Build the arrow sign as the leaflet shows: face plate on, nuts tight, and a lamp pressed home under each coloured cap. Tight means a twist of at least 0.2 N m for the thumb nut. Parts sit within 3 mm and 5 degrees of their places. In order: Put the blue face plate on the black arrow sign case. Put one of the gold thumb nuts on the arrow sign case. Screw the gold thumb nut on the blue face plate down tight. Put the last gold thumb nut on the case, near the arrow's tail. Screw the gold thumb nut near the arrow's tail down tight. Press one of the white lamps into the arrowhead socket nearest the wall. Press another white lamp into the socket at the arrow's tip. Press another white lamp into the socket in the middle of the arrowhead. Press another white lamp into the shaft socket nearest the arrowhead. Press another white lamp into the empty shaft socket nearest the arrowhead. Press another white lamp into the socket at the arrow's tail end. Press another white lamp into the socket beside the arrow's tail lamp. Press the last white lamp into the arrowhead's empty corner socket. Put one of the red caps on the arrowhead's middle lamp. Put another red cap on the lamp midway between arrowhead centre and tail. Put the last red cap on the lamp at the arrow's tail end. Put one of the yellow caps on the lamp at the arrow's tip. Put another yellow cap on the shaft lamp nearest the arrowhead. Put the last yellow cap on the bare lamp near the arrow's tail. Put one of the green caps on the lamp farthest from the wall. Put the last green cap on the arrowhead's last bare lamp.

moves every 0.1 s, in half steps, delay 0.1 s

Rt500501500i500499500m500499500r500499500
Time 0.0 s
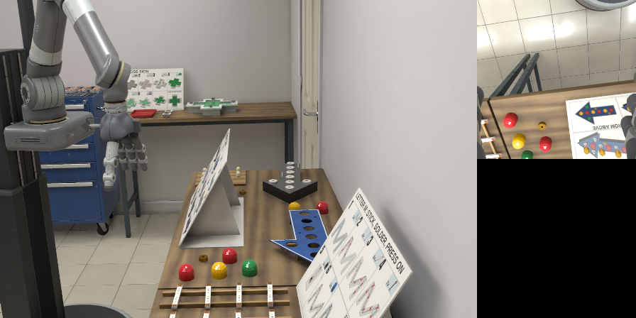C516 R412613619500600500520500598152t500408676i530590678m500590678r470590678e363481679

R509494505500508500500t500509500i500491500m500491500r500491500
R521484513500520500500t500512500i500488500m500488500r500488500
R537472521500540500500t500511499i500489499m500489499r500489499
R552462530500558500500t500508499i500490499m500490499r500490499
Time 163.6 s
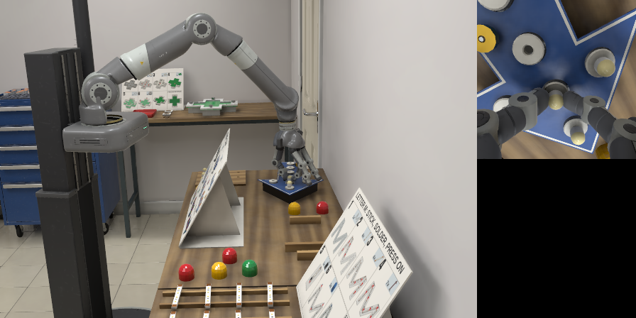C516 R541655731504600497580495440012t500480675i530601674m500516677r470595676e465520721

Rt500510496m500484493
Rt500511496m500482492
Rt500509497i500505497m500485494
Rt500503499i500502499m500495498r500501500
Rt500499500i500501500m500501500
R500496500500498500500t500498500i500499500m500502500
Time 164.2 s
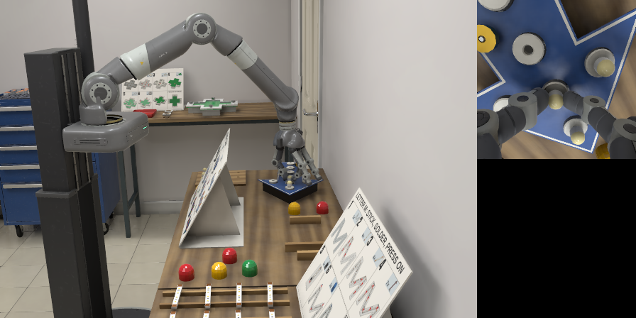C516 R541655731504600497580495440014t500480676i530602674m500517677r470595677e465520721

Rt500497500m500503500
Rt500496500m500504500
R499498498t500494500i500512493m500506500r500514492
R498480501t500496500i500516489m500505500r500521487
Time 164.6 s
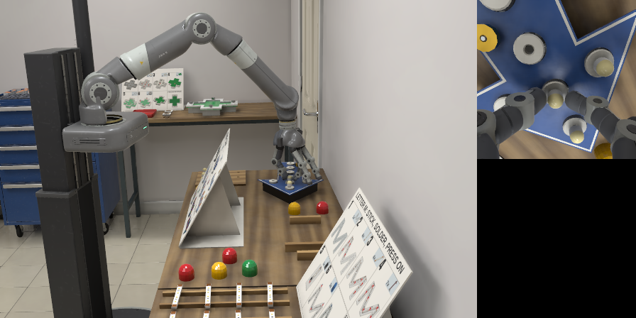C516 R541654731504600497581495441019t500477676i530601674m500520677r470595677e465520721

R493460503t500497500i500517487m500504500r500520487
R470452522500498500500i500510492r500516489
R446458541501496502500i500508494r500511492
R425476559501494502500
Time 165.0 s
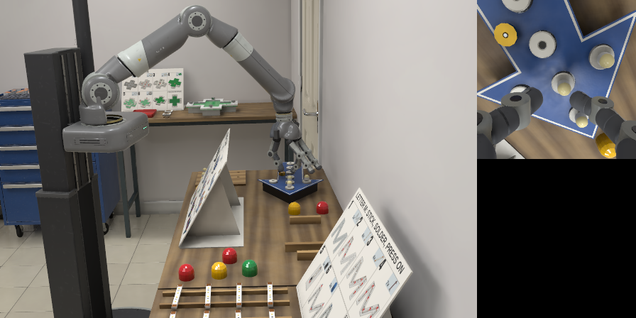C516 R536646734505600497581495442029t500473676i530615665m500525678r470620661e461514721

R414494568500494500500i500505496r500503497
R410500569498494501500i500505495
R410500569498492501500i500505495
R410500569501492502500
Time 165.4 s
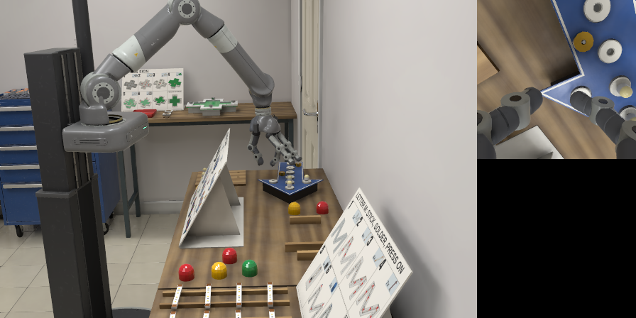C516 R518644749505600497584494446029t500473676i530620661m500525678r470624657e451504728

R410500569501492502500i500503497
R410500569501492502500i500503497
R408500570499492503500i500503497
R410500569498494501500i500503497
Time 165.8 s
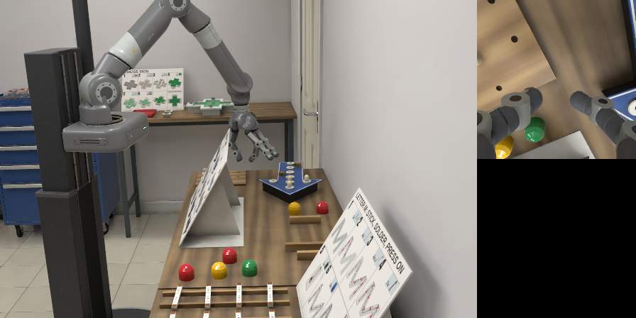C516 R498644764505600498587495451030t500473676i530618662m500525678r470624657e441498736

R413504566500494500500i500503497
R420520561i500503497
R433534551501496502500
R458542534i500505496
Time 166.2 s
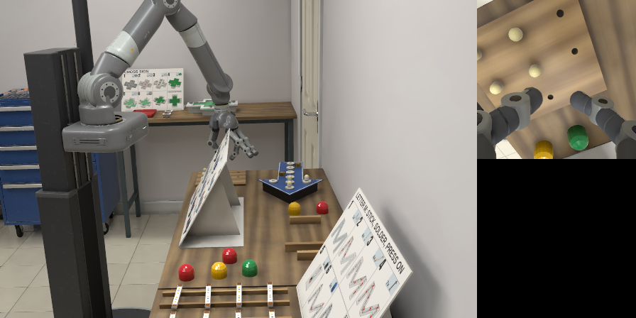C516 R479647779505600498589495455030t500472676i530616665m500525678r470624657e432496745

R482540514i500506495
R494526502
Ri500505496
Ri500505496
